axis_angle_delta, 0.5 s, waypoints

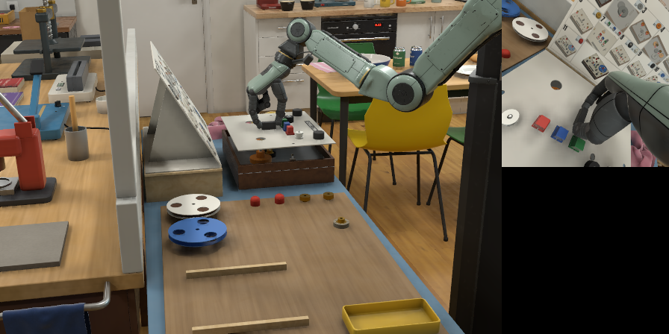R 88 -638 141, -5 8 -100, 59 -80 -9, 19, tips 22 29 149, 22 82 150, 8 54 76, -13 51 67. Base. Camera 1725 138 656, -84 -43 -34, -45 89 -2

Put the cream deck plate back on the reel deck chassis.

position: -0.6 -0.4 -0.5; rotation: -0.36 0.88 -0.31 0.5; gripper: 0.4; thumb: 0.3 3.4 -1.2; index: 0.4 -3.3 -1.2; middle: 0.0 0.1 0.1; ring: 0.0 0.0 0.0
base: 0.0 0.0 0.0
